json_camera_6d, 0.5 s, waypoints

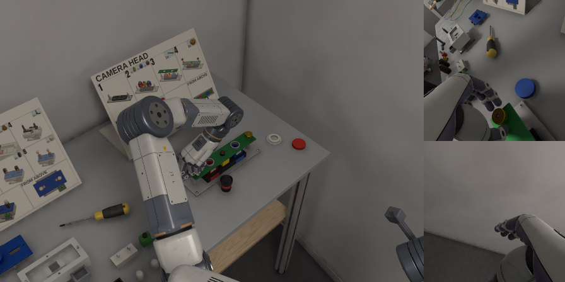R 434 291 867, 0 70 72, 95 -21 21, 96, tips 15 -12 123, 21 106 124, 4 106 125, -13 107 122, -28 104 102. L -53 87 1336, 0 70 72, 84 -39 37, 30, tips 15 -24 125, 24 -69 125, 7 -69 125, -10 -40 66, -22 -39 60. Base. Camera 1097, 0 -70 -72
{"right": {"position": [0.434, 0.291, 0.867], "rotation": [-0.297, -0.685, 0.665, 0.955, -0.210, 0.210], "gripper": 0.096, "thumb": [0.015, -0.012, 0.123], "index": [0.021, 0.106, 0.124], "middle": [0.004, 0.106, 0.125], "ring": [-0.013, 0.107, 0.122], "little": [-0.028, 0.104, 0.102]}, "left": {"position": [-0.053, 0.087, 1.336], "rotation": [-0.538, -0.605, 0.587, 0.843, -0.387, 0.374], "gripper": 0.030, "thumb": [0.015, -0.024, 0.125], "index": [0.024, -0.069, 0.125], "middle": [0.007, -0.069, 0.125], "ring": [-0.010, -0.040, 0.066], "little": [-0.022, -0.039, 0.060]}, "base": [0.000, 0.000, 0.000]}

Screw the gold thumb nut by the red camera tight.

{"right": {"position": [0.435, 0.291, 0.868], "rotation": [-0.297, -0.685, 0.665, 0.955, -0.210, 0.211], "gripper": 0.096, "thumb": [0.015, -0.012, 0.123], "index": [0.021, 0.106, 0.124], "middle": [0.004, 0.106, 0.125], "ring": [-0.013, 0.107, 0.122], "little": [-0.028, 0.104, 0.102]}, "left": {"position": [-0.053, 0.087, 1.336], "rotation": [-0.474, -0.632, 0.613, 0.881, -0.341, 0.330], "gripper": 0.020, "thumb": [0.015, -0.027, 0.124], "index": [0.024, -0.062, 0.125], "middle": [0.007, -0.061, 0.125], "ring": [-0.010, -0.040, 0.066], "little": [-0.021, -0.039, 0.060]}, "base": [0.000, 0.000, 0.000]}
